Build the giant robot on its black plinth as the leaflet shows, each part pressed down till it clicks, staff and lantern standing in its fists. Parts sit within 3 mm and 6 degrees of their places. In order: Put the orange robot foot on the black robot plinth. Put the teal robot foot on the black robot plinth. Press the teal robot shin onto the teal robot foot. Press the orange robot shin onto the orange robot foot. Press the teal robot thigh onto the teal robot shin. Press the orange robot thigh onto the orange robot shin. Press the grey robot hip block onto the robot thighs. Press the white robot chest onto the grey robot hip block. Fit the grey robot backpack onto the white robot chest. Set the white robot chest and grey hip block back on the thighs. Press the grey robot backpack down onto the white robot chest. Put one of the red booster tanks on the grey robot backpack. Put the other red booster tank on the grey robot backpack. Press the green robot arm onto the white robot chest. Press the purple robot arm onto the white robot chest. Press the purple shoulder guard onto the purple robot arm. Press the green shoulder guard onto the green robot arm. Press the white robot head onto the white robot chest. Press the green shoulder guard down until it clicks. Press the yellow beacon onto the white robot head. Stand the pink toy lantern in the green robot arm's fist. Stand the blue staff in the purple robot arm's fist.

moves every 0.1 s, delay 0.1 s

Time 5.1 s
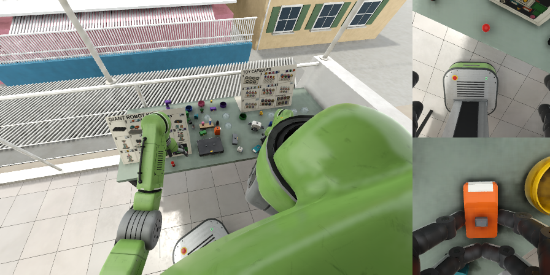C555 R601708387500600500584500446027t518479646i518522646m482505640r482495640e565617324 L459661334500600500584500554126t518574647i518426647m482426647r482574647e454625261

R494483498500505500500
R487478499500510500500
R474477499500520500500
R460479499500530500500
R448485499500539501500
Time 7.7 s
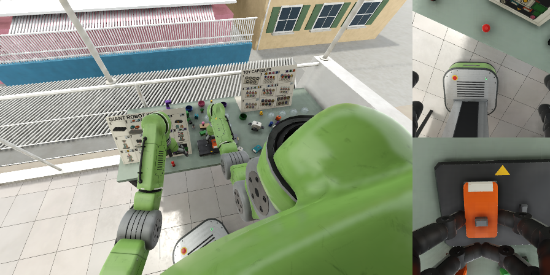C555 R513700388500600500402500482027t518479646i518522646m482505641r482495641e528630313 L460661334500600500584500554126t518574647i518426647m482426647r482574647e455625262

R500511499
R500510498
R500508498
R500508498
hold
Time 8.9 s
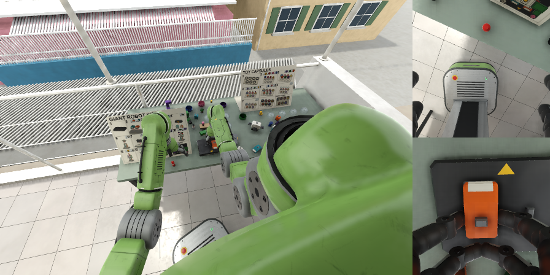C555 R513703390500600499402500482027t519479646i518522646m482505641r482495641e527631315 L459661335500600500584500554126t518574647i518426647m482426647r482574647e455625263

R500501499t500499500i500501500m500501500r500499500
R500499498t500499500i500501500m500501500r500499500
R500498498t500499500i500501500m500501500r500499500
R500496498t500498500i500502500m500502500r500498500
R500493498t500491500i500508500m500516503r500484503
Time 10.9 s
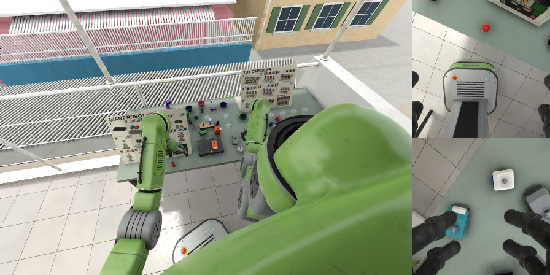C555 R574688380507599493429510569048t519468646i518532646m482532646r482468646e547629310 L459661334500600500584500554126t518574647i518426647m482426647r482574647e455625262

R533499494499515498500
R520500496500509498500
R509500497500504499500
hold
hold
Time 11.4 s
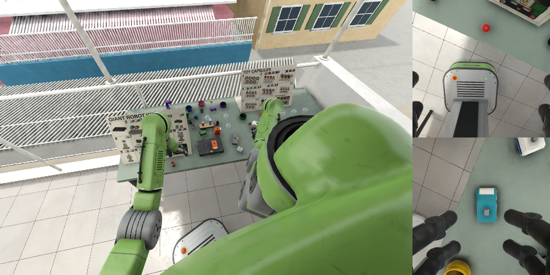C555 R584688378507599491441512580048t519468646i518532646m482532646r482468646e551628312 L459661334500600500584500554126t518574647i518426647m482426647r482574647e455625262

hold
R500504499t500497500i500503500m500503500r500497500
R500510499
R500520499
R499528498
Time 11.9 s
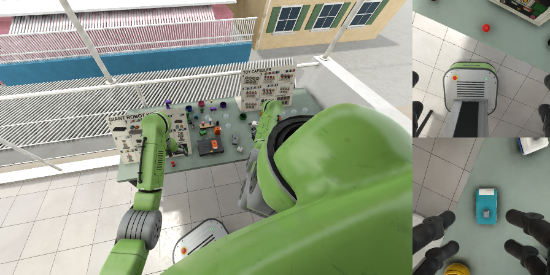C555 R584694378507599490441512580053t519465646i518534646m482534646r482466646e551629312 L459661334500600500584500554126t518574647i518426647m482426647r482574647e455625262

R499531498
R499530498
R500523499
R500514499
R500506498
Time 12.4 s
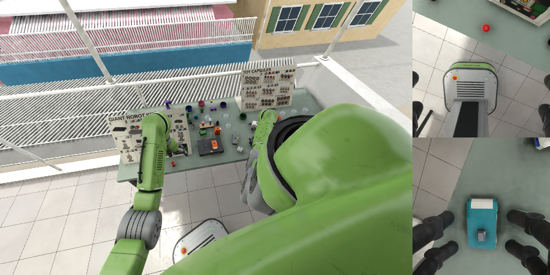C555 R584708378507599490441512579054t519465646i518535646m482534646r482466646e551632313 L459661334500600500584500554126t518574647i518426647m482426647r482574647e455625262

hold
hold
Rt500503500i500497500m500498500r500502500
Rt500505500i500495500m500496500r500504500
Rm500496500r500504500
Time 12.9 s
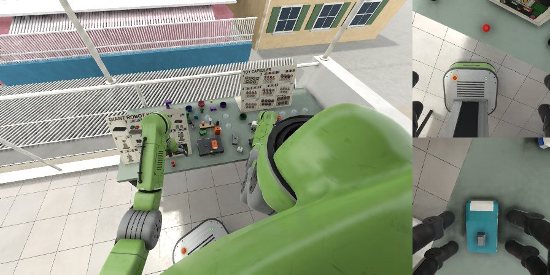C555 R584708378507599491441512579049t519467646i518533646m482533646r482467646e551632313 L459661334500600500584500554126t518574647i518426647m482426647r482574647e455625262

Rt500505500i500495500m500496500r500504500
Rt500505500i500495500m500496500r500504500
Rt500505500i500495500m500496500r500504500
Rt500505500i500495500m500496500r500504500
Rt500505500i500495500m500496500r500504500
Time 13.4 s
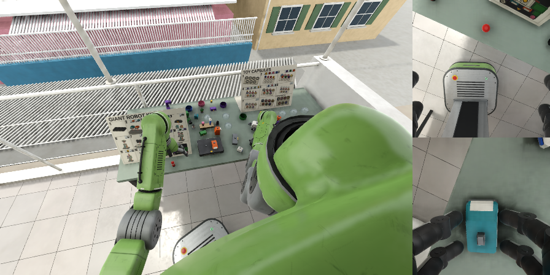C555 R584708378507599491441512579035t519475646i518525646m482527646r482473646e551632313 L459661334500600500584500554126t518574647i518426647m482426647r482574647e455625262

Rt500505500i500495500m500496500r500504500
Rt499500500i500499500m500496500r500504500
Rt500499500m500496501r500504501
R499495499m500501501r500504501
R498490499t500508498i500491497m500493498r500507498
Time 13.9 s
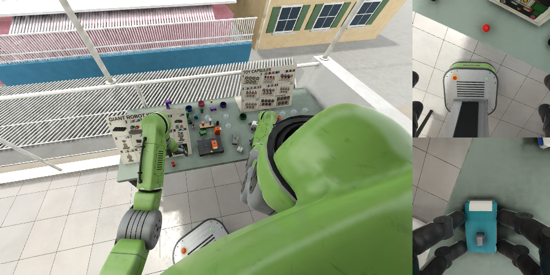C555 R584707378507599491441512580032t519476647i518524647m482524647r482477647e551632313 L459661334500600500584500554126t518574647i518426647m482426647r482574647e455625262

R491483499500497500500t500518493i500475490m500476490r500523490
R481476499500493500500t500527488i500463481m500463481r500535481
R468472500500488500500t500528487i500460479m500461480r500537480
R457473500500484500500r500536481
R448479500499480500500
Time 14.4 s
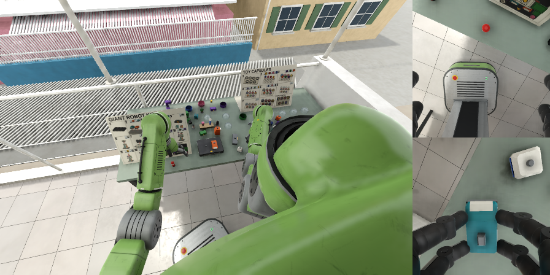C555 R571696379509599493428512569027t519479646i518522646m482522646r482480646e545632309 L459661334500600499584500554126t518574647i518426647m482426647r482574647e455625262

R442485500499478500500
R440490500499477500500e479498493
R440494500500477500500e481496495 Le500500501
R439496500500477501500
R439496500500477501500
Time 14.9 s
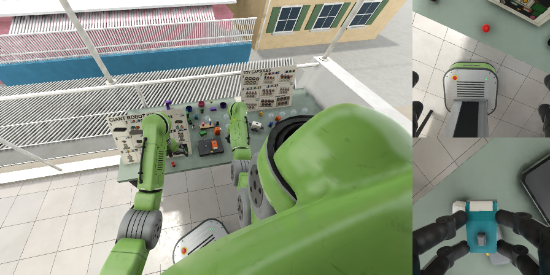C555 R539692380512599497406513533026t519479646i518522646m482522646r482480646e534632304 L459662334500600500584500554126t518574647i518426647m482426647r482574647e455626262

R439496500500477501500
R439497500500476501500
R443502500500478501500
R449508500500481501500
R461514500500485501500
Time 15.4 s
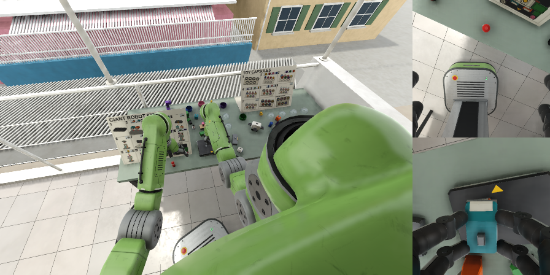C555 R508693381513599501401513492026t519479646i518522646m482522646r482480646e524632306 L460662334500600500584500554126t518574647i518426647m482426647r482574647e455626262

R474518499500490501500
R487516499500495501500
R495510499501498501500
R500504499
R501501498
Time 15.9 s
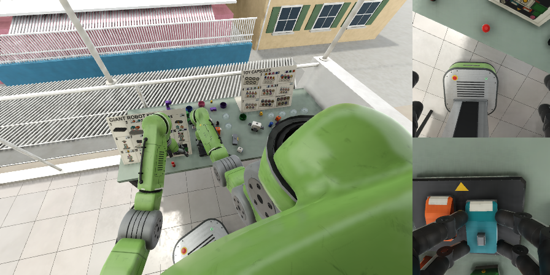C555 R501700381512599502402512482026t519479646i518522646m482522646r482480646e521633307 L460662334500600500584500554126t518574647i518426647m482426647r482574647e455626262

hold
hold
hold
R501502499500501501500
R501505499500502502500
R501508499500501502500
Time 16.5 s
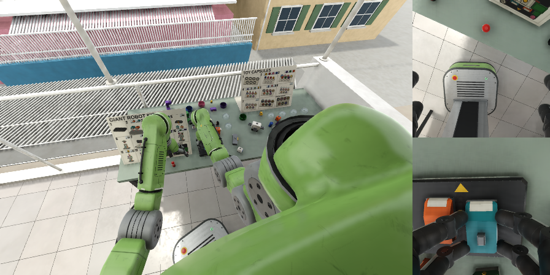C555 R501701381510599502402510484026t519479646i518522646m482522646r482480646e522633307 L460662334500600500584500554126t518574647i518426647m482426647r482574647e455626262

R500509499
R500508499
R500507499500500500500
R500507499
R500508499
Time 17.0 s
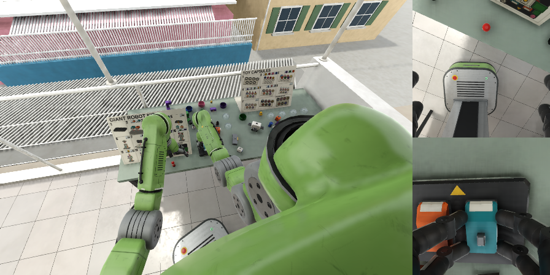C555 R501704382509600502402509484026t519479646i518522646m482522646r482480646e522634309 L460662335500600500584500554126t518574647i518426647m482426647r482574647e455626263

hold
hold
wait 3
R500505499t500514495i500479493m500480493r500520493 L503503496t500494500i500506500m500506500r500494500
R500502499t500501500i500499500m500499500r500501500 L508507491t500489500i500511500m500511500r500489500
R500501499t500499500i500501500m500501500r500499500 L514513484t500489500i500512500m500512500r500488500
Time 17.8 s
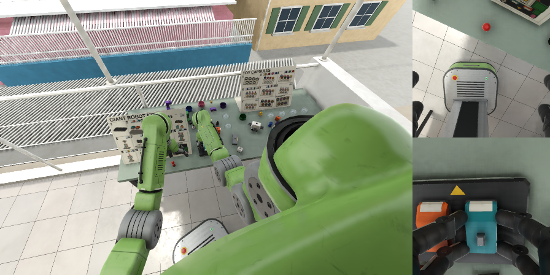C555 R501704382509600502402509484027t519479646i518522646m482522646r482479646e522634309 L460663333500600500584500554125t518570647i518430647m482430647r482570647e455627261

R500499499t500499500i500501500m500501500r500499500 L519519477t500491500i500511500m500511500r500489500
R500498499t500499500i500501500m500502500r500499500 L523524471t500494500i500511500m500511500r500489500
R500497499t500498500i500502500m500502500r500499500 L524527469t500495500i500511500m500511500r500489500
R500493498t500497500i500503500m500503500r500497500 L523528471t500495500i500511500m500511500r500489500
R500489498i500503500m500502500r500498500 L519526475t500493500i500511500m500511500r500489500
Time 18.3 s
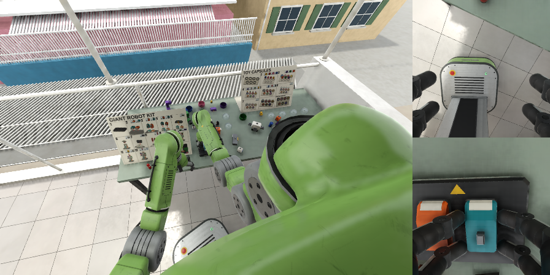C555 R501703381509600502402509484034t519475646i518525646m482526646r482476646e522633307 L472675319500600500584500554093t518557647i518448647m482448647r482552647e458637246

R501481499t500498500r500497500 L514519482t500492500i500511500m500511500r500489500
R504473500500501500500i500502500m500501500r500497500 L508513488t500491500i500512500m500512500r500488500
R510466501499503500500t500499500 L503506494t500491500i500511500m500511500r500489500
R517461502499504501500t500499500m500501500 Lt500491500i500505500m500505500r500495500
R525457503499506502500 L500499499t500492500i500504500m500504500r500496500
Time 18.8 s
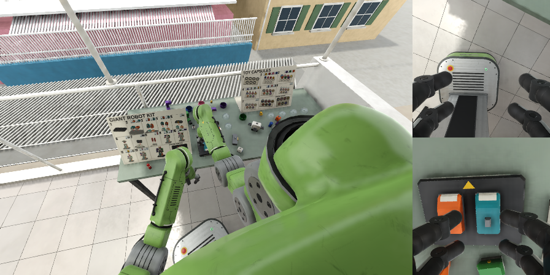C555 R504690382509600502401509486040t519472646i518528646m482528646r482472646e524630307 L477683313500600500584500554064t518544647i518464647m482464647r482536647e458641241

R531455503499508502500
R533454504499508502500 Lt500494499i500512498m500512498r500488498
R533454504499508502500 Lt500498500i500501500m500501500r500499500
R534454505499508502500 Lt500496499i500504499m500504499r500496499
R534455505499508502500 Lt500498500i500495500m500495500r500505500
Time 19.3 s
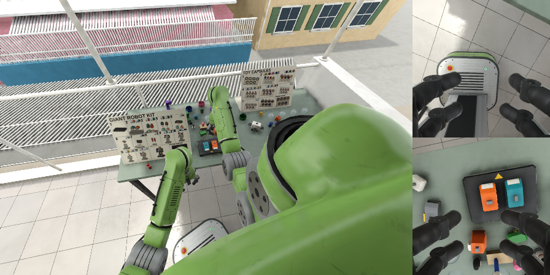C555 R520665384504600500400504500040t519472646i518528646m482528646r482472646e530621310 L477683313500600500584500554049t518536647i518471646m482471646r482529646e458641241

R531457504499508502500 Li500496500m500496500r500504500
R527462503499507501500
R520472502499505501500
R512482501500503501500
R506491499
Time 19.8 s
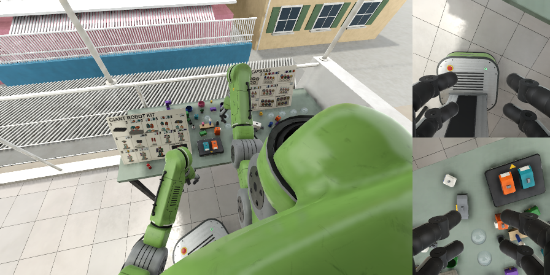C555 R534647387500600499401500512040t519472646i518528646m482528646r482472646e535609314 L477683313500600500584500554051t518533646i518467646m482467646r482533646e458641241

hold
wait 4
L500499498
hold
L500499498
hold
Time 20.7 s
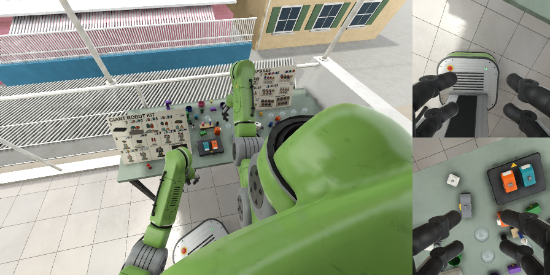C555 R535646387500600499401500512040t519472646i518528646m482528646r482472646e535609314 L477682313500600500584500554051t518533646i518467646m482467646r482533646e458641241

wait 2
B500498500
B500494500
R500499499 B500488500
B500484500
B500479500
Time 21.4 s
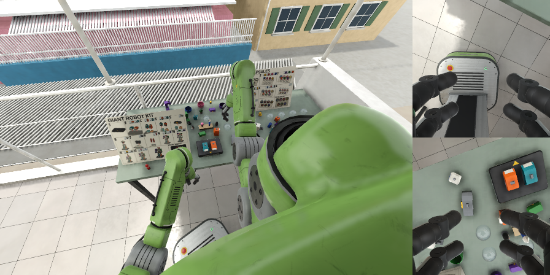C555 R536645387500600500401500512040t519472646i518528646m482528646r482472646e536609315 L477682313500600500584500554051t518533646i518467646m482467646r482533646e459641242

B500475501
B500470501
B500467501
B500463501
B500459501
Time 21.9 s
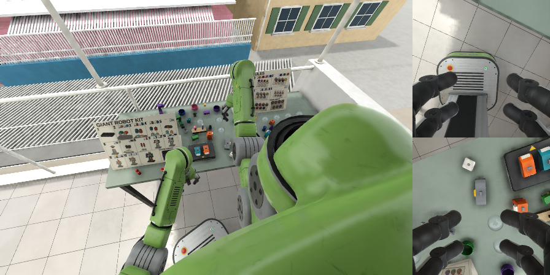C555 R536645387500600500401500512040t519472646i518528646m482528646r482472646e536609314 L477682313500600500584500554051t518533646i518467646m482467646r482533646e459641241

B500455500
B500452500
B500450501
B500447501
B500445501
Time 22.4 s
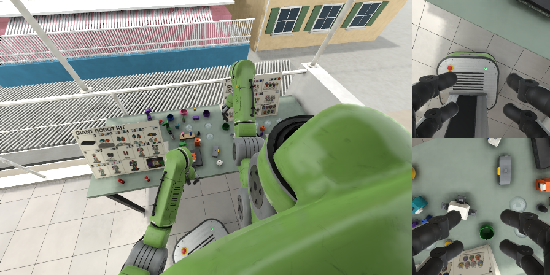C555 R535646387500600500401500512040t519472646i518528646m482528646r482472646e535609314 L477682313500600500584500554051t518533646i518467646m482467646r482533646e458641241

B500443501
B500441501
B500439501
B500439501
B500438501
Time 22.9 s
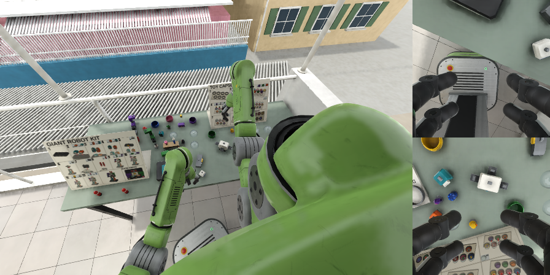C555 R535646387500600500401500512040t519472646i518528646m482528646r482472646e535609314 L477682313500600500584500554051t518533646i518467646m482467646r482533646e458641241

B500438501
B500438502
B500439502
B500440501
B500441501
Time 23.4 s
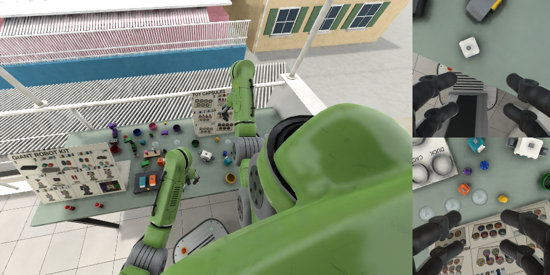C555 R535646387500600499401500512040t519472646i518528646m482528646r482472646e535609314 L477682313500600500584500554051t518533646i518467646m482467646r482533646e458641241

B500443501
B500445501
B500447501
B500449501
B500452501
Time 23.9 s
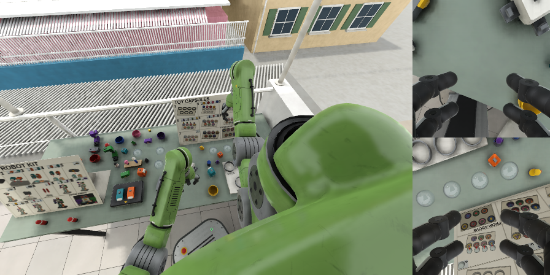C555 R535646387500600499401500512040t519472646i518528646m482528646r482472646e535609314 L477683312500600500584500554051t518533646i518467646m482467646r482533646e458641241

B500456501
B500459500
B500463500
B500467501
B500471501
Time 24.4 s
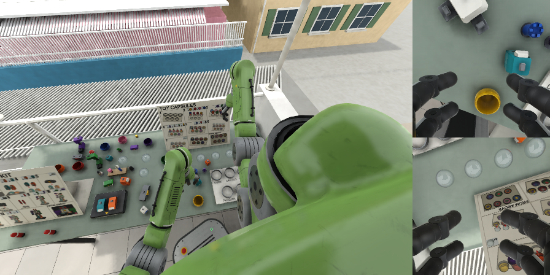C555 R535646386500600499401500512040t519472646i518528646m482528646r482472646e534609314 L476683312500600500584500554051t518533646i518467646m482467646r482533646e457641240

B500475500
B500479500
B500484501
B500489501
B500494500
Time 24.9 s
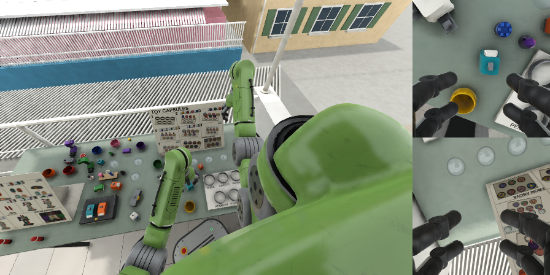C555 R535646386500600499401500512040t519472646i518528646m482528646r482472646e534609313 L476683312500600499584501554051t518533646i518467646m482467646r482533646e457641240

hold
hold
hold
hold
hold
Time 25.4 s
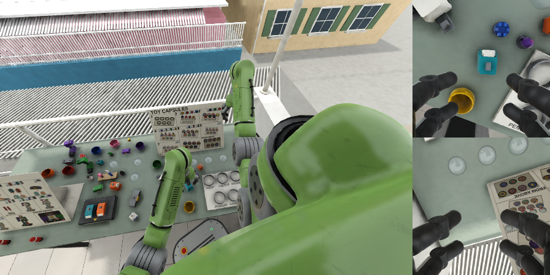C555 R535645387500600500401500512040t519472646i518528646m482528646r482472646e535609314 L477682313500600500584500554051t518533646i518467646m482467646r482533646e458641241

L502505499
L502511499
L502520499500501500500
L503528499
L503532498501502500500
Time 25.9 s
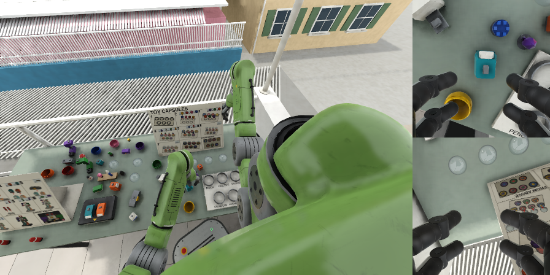C555 R535646387500600500401500512040t519472646i518528646m482528646r482472646e535609314 L478691313500600499584501554051t518533646i518467646m482467646r482533646e458643240

L504531498
L503524498
L502515499
L501507499
hold
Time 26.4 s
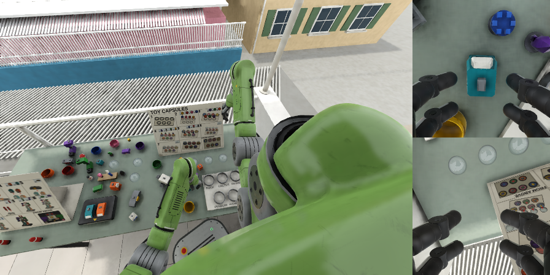C555 R535646387500600499401500512040t519472646i518528646m482528646r482472646e535609314 L479702313500600500585501553051t518533646i518467646m482467646r482533646e458644239

hold
hold
L499499499500501500500
hold
Lt500495500i500505500m500505500r500495500
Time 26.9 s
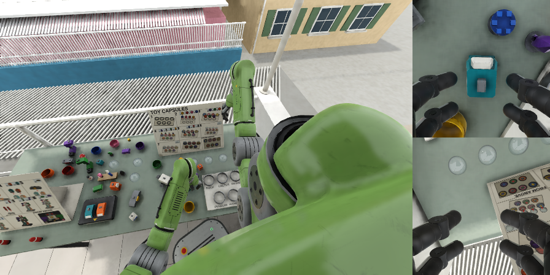C555 R535646387500600499401500512040t519472646i518528646m482528646r482472646e535609314 L479702313500600500586500552051t518533646i518467646m482467646r482533646e458644239

Lt500489500i500511500m500511500r500489500
Lt500488500i500512500m500512500r500488500
L500500498t500488500i500511500m500511500r500489500
Lt500488500i500511500m500511500r500489500
Lt500496498i500506498m500505498r500495498
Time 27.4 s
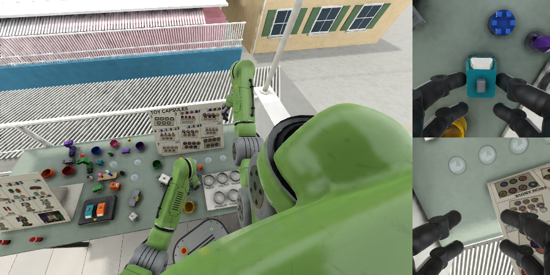C555 R535646387500600499401500512040t519472646i518528646m482528646r482472646e535609314 L479702313500600500586500552027t518520647i518477647m482481646r482519646e458644239

Lt500487494i500522491m500518492r500482492
Lt500477488i500536481m500528484r500472484
L500497499t500473486i500538479m500529483r500471483
L499493499t500471486i500540478m500522487r500478487
L495485498500497500500
